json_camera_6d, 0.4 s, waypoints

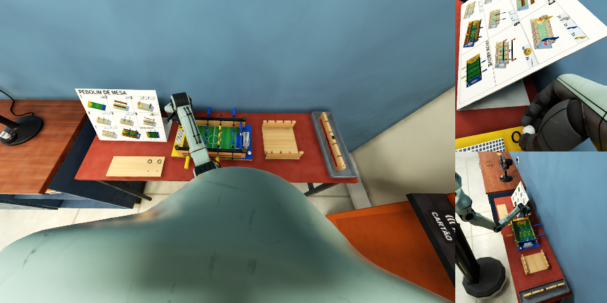R -296 -181 904, 4 43 90, -71 -62 33, 12, tips 19 40 148, 30 68 150, 8 73 150, -14 52 67. Base. Head 10 62. Camera 807, 0 -47 -88
{"arm": {"position": [-0.296, -0.181, 0.904], "rotation": [-0.700, 0.656, -0.282, -0.713, -0.617, 0.333], "gripper": 0.012, "thumb": [0.019, 0.040, 0.148], "index": [0.030, 0.068, 0.150], "middle": [0.008, 0.073, 0.150], "ring": [-0.014, 0.052, 0.067]}, "base": [0.000, 0.000, 0.000], "head": [0.173, 1.083]}

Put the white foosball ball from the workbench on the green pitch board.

{"arm": {"position": [-0.300, -0.186, 0.930], "rotation": [-0.529, 0.813, -0.244, -0.842, -0.464, 0.277], "gripper": 0.000, "thumb": [0.020, 0.050, 0.146], "index": [0.029, 0.064, 0.148], "middle": [0.008, 0.068, 0.148], "ring": [-0.014, 0.052, 0.067]}, "base": [0.000, 0.000, 0.000], "head": [0.174, 1.083]}
